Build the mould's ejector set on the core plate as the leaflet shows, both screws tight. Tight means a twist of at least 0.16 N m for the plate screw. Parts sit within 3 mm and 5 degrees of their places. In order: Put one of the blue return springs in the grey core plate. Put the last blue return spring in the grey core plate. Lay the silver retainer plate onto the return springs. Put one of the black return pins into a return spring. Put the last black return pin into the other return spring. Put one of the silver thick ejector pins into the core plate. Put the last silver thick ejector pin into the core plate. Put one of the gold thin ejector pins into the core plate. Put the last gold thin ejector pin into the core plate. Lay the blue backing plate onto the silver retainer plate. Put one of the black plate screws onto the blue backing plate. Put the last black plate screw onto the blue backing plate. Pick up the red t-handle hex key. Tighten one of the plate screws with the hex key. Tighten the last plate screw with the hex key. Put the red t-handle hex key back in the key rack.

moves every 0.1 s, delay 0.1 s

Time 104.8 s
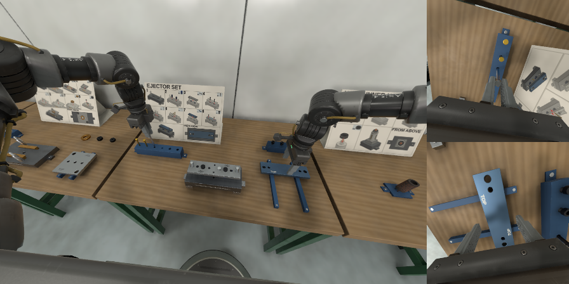C546 R580630340500600500514500599076e619532303 L425613371500600500514500599013e394523320

L520459489e509472491
L530468483e514472492
L537479479
L541491476
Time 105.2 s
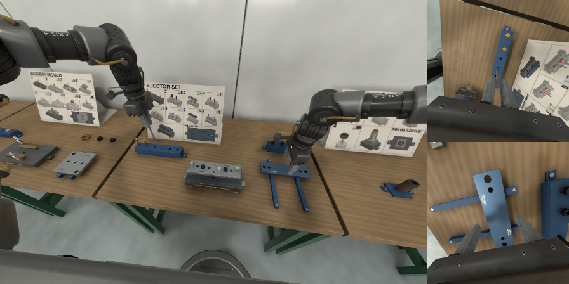C546 R580630340500600500514500599076e619531303 L432596367500600500514500599013e398512317

L542497476
L542501476e516495504
L544501476
L545500475
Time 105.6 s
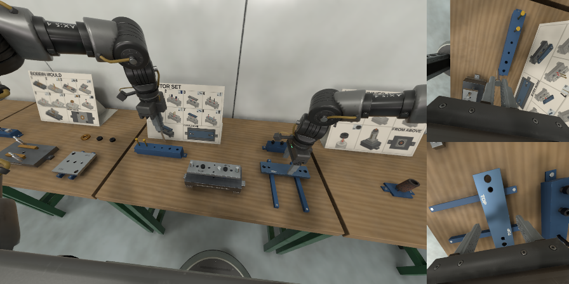C546 R580630340500600500514500599076e619531303 L448593358500600500514500599013e403509318

L546499474
L544500474
L543500474
L543499474e530495504
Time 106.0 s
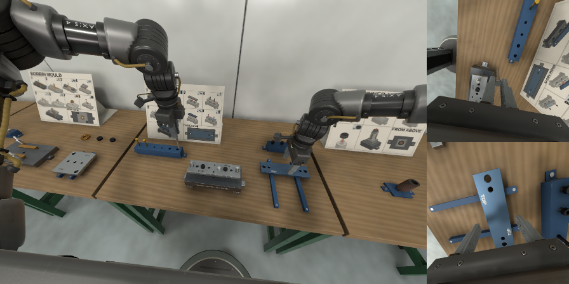C546 R580630340500600500514500599076e619531303 L466593348499600500514500599013e412508321

L543499474
L541499475
L539501476
L535503480
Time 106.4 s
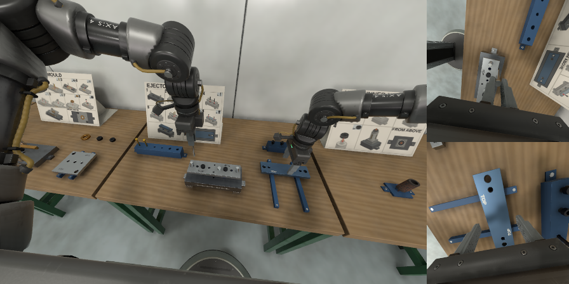C546 R580630340500600500514500599076e619531303 L480593339500600500514500599013e425506322

L529507483
L520511488
L512515493e512507504
L505513497
